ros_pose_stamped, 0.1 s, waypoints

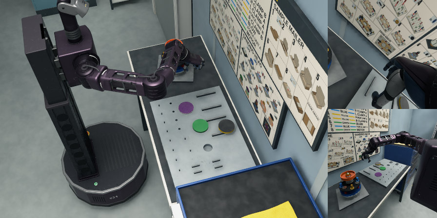R 555 -122 190, 0 1 -100, 100 -1 0, 41, tips 12 3 97, 12 77 99, 5 37 62, -8 34 56, -18 33 50. Base. Camera 131 -1399 1577, 12 61 -78, 96 -28 -7
pose: {position: {x: 0.5545, y: -0.1222, z: 0.1904}, orientation: {x: -0.712, y: -0.702, z: -0.002, w: 0.003}}
gripper: {position: 0.0408}
thumb: {thumb_x: 0.0124, thumb_y: 0.0033, thumb_z: 0.0971}
index: {index_x: 0.0125, index_y: 0.0766, index_z: 0.0991}
middle: {middle_x: 0.0052, middle_y: 0.0368, middle_z: 0.0620}
ring: {ring_x: -0.0079, ring_y: 0.0335, ring_z: 0.0555}
little: {little_x: -0.0182, little_y: 0.0328, little_z: 0.0503}
base: {forward: 0.0000, left: 0.0000, turn_left: 0.000}

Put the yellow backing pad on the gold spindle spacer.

pose: {position: {x: 0.5762, y: -0.2016, z: 0.1654}, orientation: {x: -0.775, y: -0.632, z: -0.002, w: 0.000}}
gripper: {position: 0.0495}
thumb: {thumb_x: 0.0136, thumb_y: -0.0033, thumb_z: 0.1046}
index: {index_x: 0.0124, index_y: 0.0824, index_z: 0.1054}
middle: {middle_x: 0.0052, middle_y: 0.0371, middle_z: 0.0613}
ring: {ring_x: -0.0080, ring_y: 0.0335, ring_z: 0.0556}
little: {little_x: -0.0181, little_y: 0.0328, little_z: 0.0504}
base: {forward: 0.0001, left: 0.0000, turn_left: 0.001}
